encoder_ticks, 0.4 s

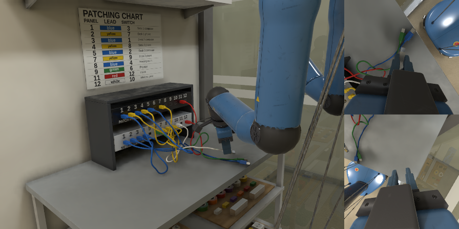R joints 33 -7 136 17 -111 -61, 386 -341 220, 39 8 -92, 57 -81 17, 24. L joints -34 -4 103 16 -81 -106, 378 -59 67, 10 -40 -91, -62 69 -37, 14. Torso joints 755. Base. Camera -139 761 437, 67 -70 -24, -73 -69 -4
2424,1965,3597,2243,788,1350,24,1662,2006,3223,2232,1121,841,14,755,0,0,2048

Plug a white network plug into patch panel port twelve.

2424,1965,3597,2243,788,1350,24,1652,2134,3208,2208,924,1177,0,755,0,0,2048
